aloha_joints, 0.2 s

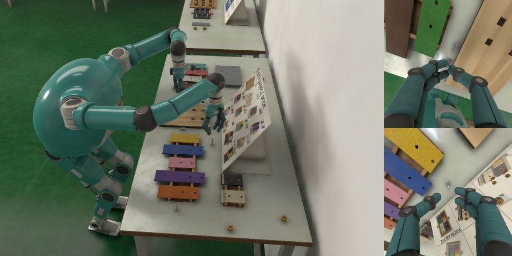R joints 128 44 -72 61 97 -102 -6, 631 -104 940, 1 0 -100, 62 79 0, 26, tips 0 -22 146, 12 21 147, -12 21 147. L joints 116 73 -57 122 -72 105 14, 421 181 929, 0 5 -100, 44 -90 -5, 0, tips 0 7 145, 12 -8 146, -12 -4 145. Torso joints 332. Base. Camera 733 -1142 1813, -14 76 -64, 98 19 1
[2.024, 1.279, -0.987, 2.127, -1.261, 1.832, 0.250, 0.00, 0.000, 0.007, 0.145, 0.012, -0.008, 0.146, -0.012, -0.004, 0.145, 2.237, 0.772, -1.257, 1.063, 1.689, -1.783, -0.099, 0.20, 0.000, -0.022, 0.146, 0.012, 0.021, 0.147, -0.012, 0.021, 0.147, 0.332, 0.000, 0.000, 0.000]

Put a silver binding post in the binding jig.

[2.087, 1.226, -1.076, 2.056, -1.283, 1.810, 0.249, 0.00, 0.000, 0.002, 0.142, 0.012, -0.001, 0.143, -0.012, -0.004, 0.144, 2.234, 0.771, -1.244, 1.061, 1.680, -1.793, -0.100, 0.20, 0.000, -0.022, 0.146, 0.012, 0.021, 0.147, -0.012, 0.021, 0.147, 0.329, 0.000, 0.000, 0.000]
